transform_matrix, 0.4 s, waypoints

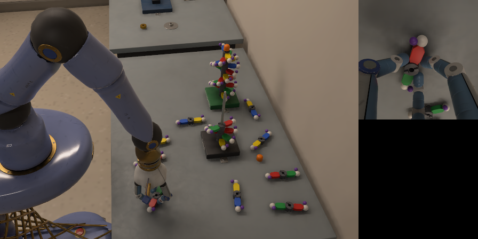R 391 -108 797, 0 0 -100, -75 66 0, 23, tips 0 -24 146, 10 6 147, -19 11 146. Base. Camera 380 -711 1675, 11 72 -69, 99 -15 0
matrix: -0.658 -0.753 0.000 0.391 -0.753 0.658 -0.003 -0.108 0.002 -0.002 -1.000 0.797; gripper: 0.023; thumb: 0.000 -0.024 0.146; index: 0.010 0.006 0.147; middle: -0.019 0.011 0.146
base: 0.000 0.000 0.000

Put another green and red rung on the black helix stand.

matrix: -0.658 -0.753 0.000 0.393 -0.753 0.658 -0.003 -0.107 0.002 -0.002 -1.000 0.806; gripper: 0.019; index: 0.005 0.003 0.146
base: 0.000 -0.001 0.000
